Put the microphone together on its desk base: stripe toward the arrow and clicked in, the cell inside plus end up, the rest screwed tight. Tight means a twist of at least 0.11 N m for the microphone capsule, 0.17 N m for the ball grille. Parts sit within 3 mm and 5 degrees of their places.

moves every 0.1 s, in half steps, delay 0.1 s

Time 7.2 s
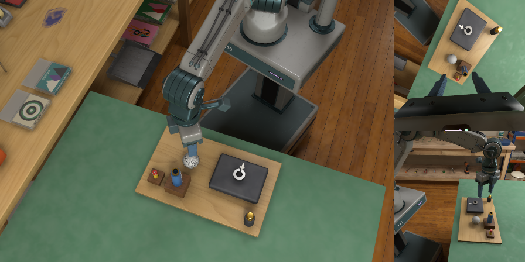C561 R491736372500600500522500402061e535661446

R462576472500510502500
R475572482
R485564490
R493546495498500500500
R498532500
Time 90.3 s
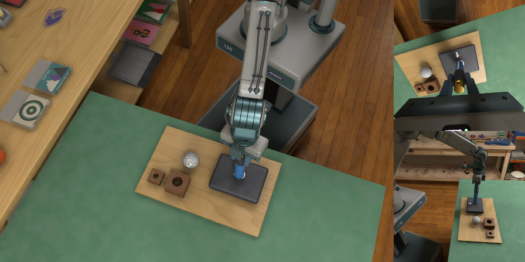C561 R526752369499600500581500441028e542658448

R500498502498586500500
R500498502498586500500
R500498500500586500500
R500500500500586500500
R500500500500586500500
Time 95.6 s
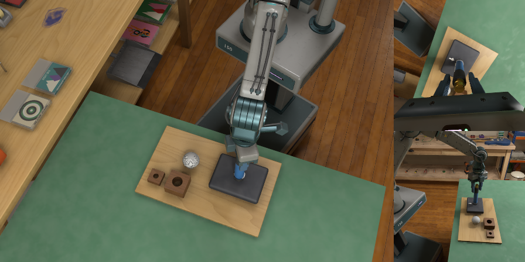C561 R526752369499600500523500403044e546658447

R500500500500432500500
R500500500500432500500
R500500500500434500500
R500500500500434500500
R500498500500434500500
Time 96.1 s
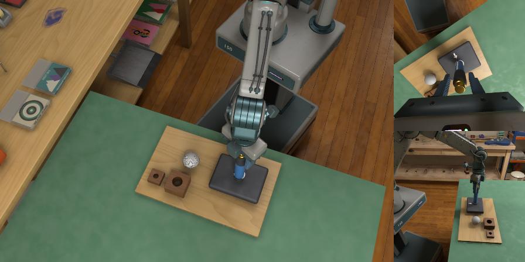C561 R526752369499600499573500431044e542657449

R500500500500442500500
R500500500500466500500
hold
hold
hold
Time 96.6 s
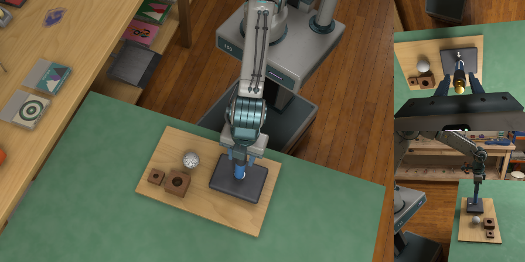C561 R526752369500600499593500464044e540657449

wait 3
R500500500500500500495
hold
R500500500500500500495
hold
R500498500500500500495
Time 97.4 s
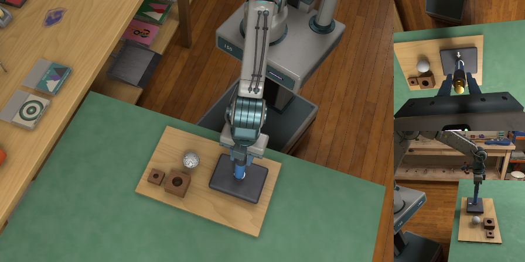C561 R526752369500600499593500463034e540658449

hold
R500500500500500500495
hold
R500500500500500500495
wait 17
R500500500500514500500
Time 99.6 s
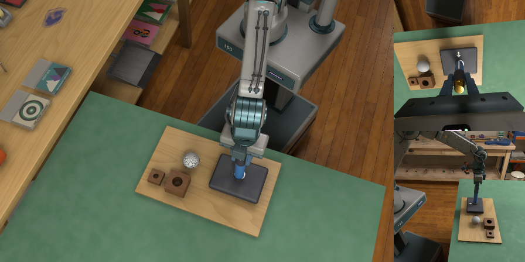C561 R526752369500600499593500463028e540658449

R500500500500544500500
R500500500500572500500
R500500502500584500500
R500500502500586500500
R498500502500586500500
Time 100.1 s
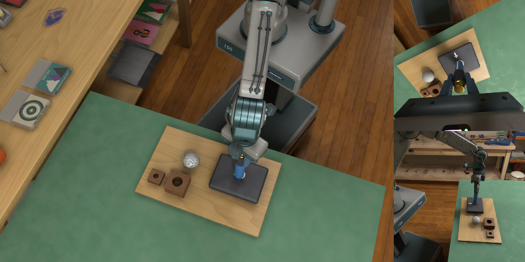C561 R526752369499600499570500429028e543658448

R498500500500586500500
R498500500500586500500
R500500500500586500500
R500500500500586500500
R500500500500586500500
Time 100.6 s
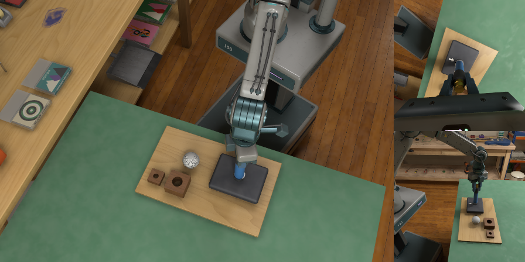C561 R526752369499600500503500400028e548658447

R500500502500586500500
R500500502500586500500
R500500502500586500500
R500500500500586500500
R500500500500586500500
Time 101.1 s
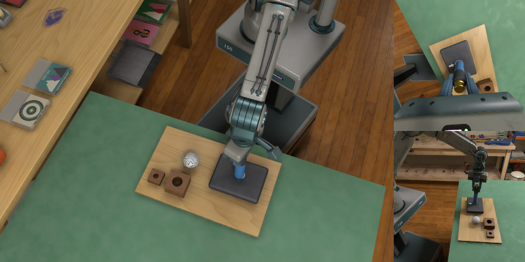C561 R526752369500600501435500424028e552659446

R500500500500586500500
R500500500500586500500
R500500500500586500500
R500500500500586500500
R500500500500586500500
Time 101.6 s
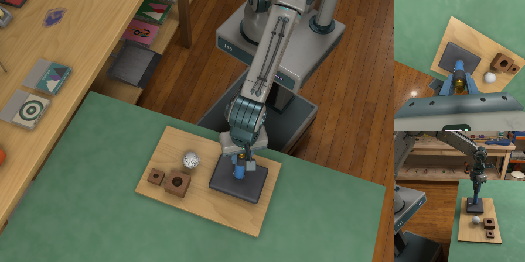C561 R526752369501600501401501489028e558660444

R500500502500574500500
R500500502500544500500
R500500500500498500500
hold
hold
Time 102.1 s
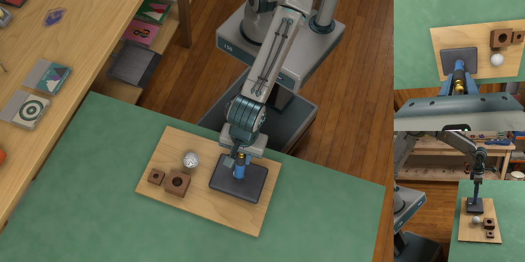C561 R526752369501600501406501534028e561661443

hold
hold
R500500500500500500516
hold
hold
hold
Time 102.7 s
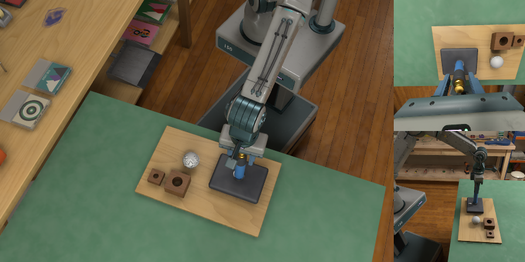C561 R526752369501600501405501530044e560661443

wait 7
R500500500500492500500
R500500500500470500500
R500500500500446500500
R498498502500434500500
R498498502500432500500
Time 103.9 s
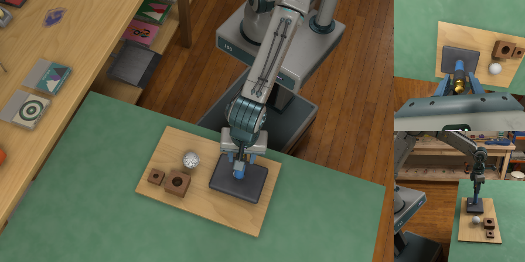C561 R526753369501600501400501506044e559661443

R500500500500434500500
R500500500500434500500
R498500500500434500500
R498500502500434500500
R500500500500442500500
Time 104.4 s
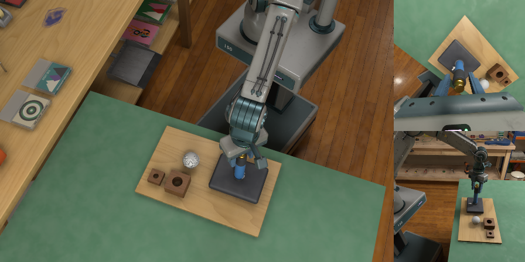C561 R526752369500600501413501450044e555660445

R500500500500464500500
R500500500
R500500500
hold
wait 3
R500500500500500500495
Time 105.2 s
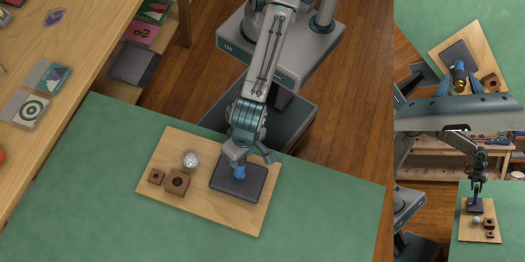C561 R526752369499600501426501433044e553659445

hold
R500500500500500500495
hold
R500500500500500500495
hold
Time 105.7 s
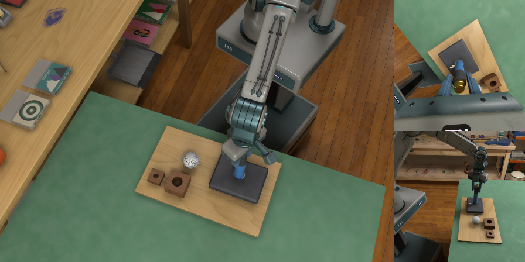C561 R526753369499600501426501433034e553659445

R500500500500500500495
hold
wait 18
R500500502500502500500
R500500502500510500500
R500500500500518500500
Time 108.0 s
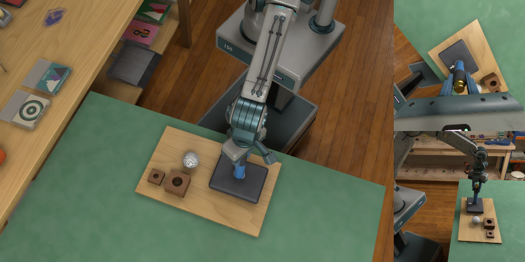C561 R526753369499600501425500433028e553659445

R500500500500524500500
R500500500500524500500
R500500500500524500500
R500500502500522500500
R500500500500518500500
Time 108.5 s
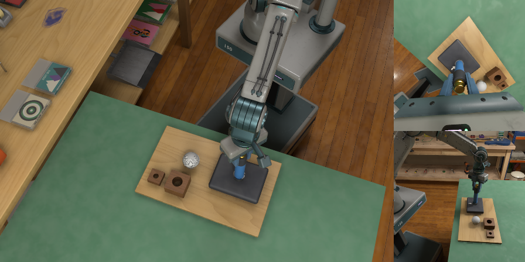C561 R526753369500600501414500449028e555660445

R500500500500512500500
R500500500500510500505
R500500500500508500500
R500500500500508500500
R500500500500498500500
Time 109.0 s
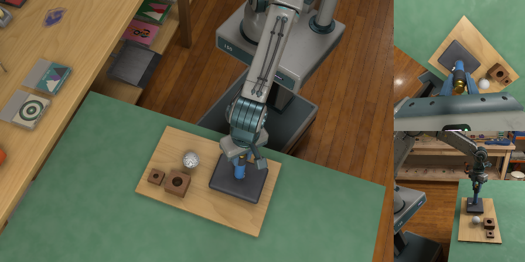C561 R526753369500600501410500457028e555660444

hold
hold
hold
hold
R500500500500500500516
hold
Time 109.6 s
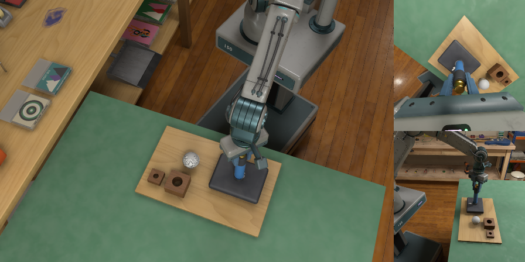C561 R526753369500600501410500456028e555660444

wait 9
R500498502
R500496500
R500490500
R500486500500496500500
R500480502500490500500
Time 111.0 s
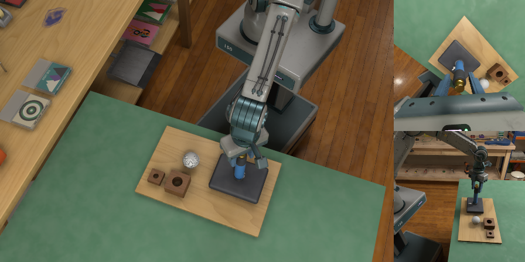C561 R526751369500600501410500456044e555660445

R500476502500482500500
R498472500500478500500
R498470500500474500500
R500464500500470500500
R500460500500466500503
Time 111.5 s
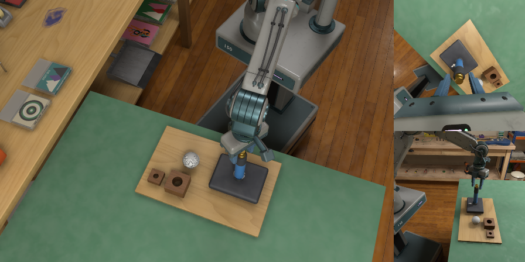C561 R526745369499600501419500441044e554658447

R493458503500462500500
R485460506500460498500
R474466510500460498500
R465476515500462500505
R461486518500462500500
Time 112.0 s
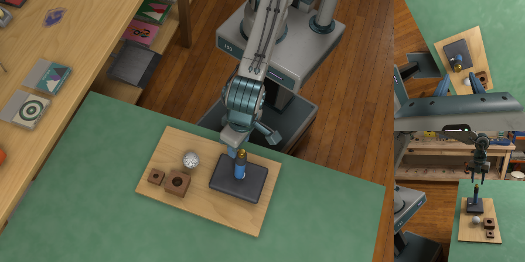C561 R523735371500600501443500418052e551655451

R459492518500460500503
R455498517500460500500
R455504515500460500503
R457508515500462500500
R459510516500462500503
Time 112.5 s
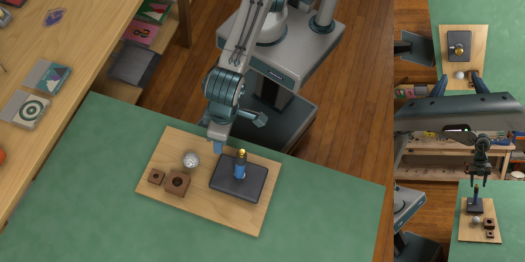C561 R512734375499600500475500403058e546654453

R459514516500462500500
R459518516500460500503
R461524516500460500500
R465528515500460500500
R468532513500462500500
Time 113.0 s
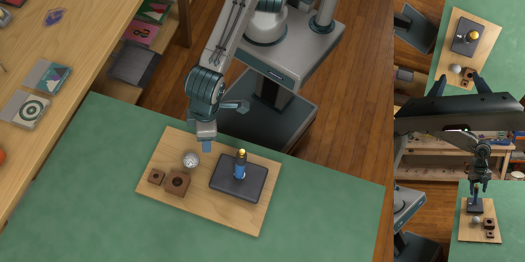C561 R502739379499600500509500400064e540654454

R472534512500462500505
R474538510500462500500
R476540508500460500500
R478542509500460500500
R483542507500460500500
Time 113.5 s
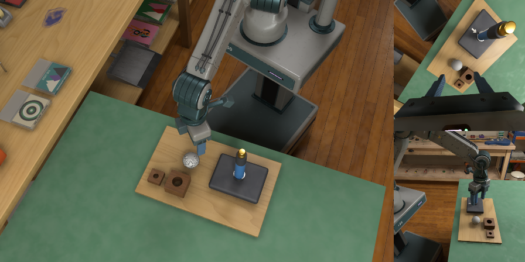C561 R495748381499600500542500409069e535656453

R487542506500462500500
R489544504500462500505
R491546505500462500500
R491546503500460500500
R494544501500462500497
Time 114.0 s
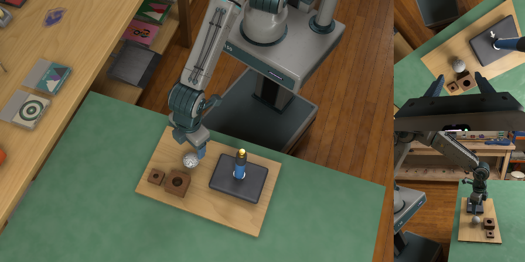C561 R492759383500600500569500428074e530659451

R496544501500464500500
R500538502500468500500
R500532502500470500500
R500528500500476500500
R498526500500478500500
